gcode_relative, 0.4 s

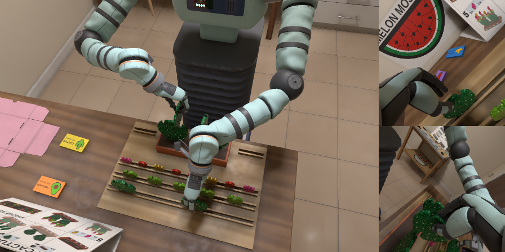R 407 -37 245, -1 2 -100, -1 100 2, 4, tips 13 31 104, 18 47 105, 3 48 105. L 624 61 110, 0 0 -100, -100 0 0, 21, tips 13 -23 105, 18 -56 106, 3 -56 105. Base. Camera 899 179 934, -53 -20 -83, -27 96 -6

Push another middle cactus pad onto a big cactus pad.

T1 G91 G1 X0.1 Y-1.6 Z-17.5 A1.7 B0.4 C-0.4 S0.0
T2 G91 G1 X0.1 Y0.9 Z-19.3 A0.0 B0.0 C0.0 S11.1
T2 M100 (thumb) -0.1 -6.0 0.0
T2 M100 (index) 0.0 6.0 0.0
T2 M100 (middle) 0.0 4.0 1.0
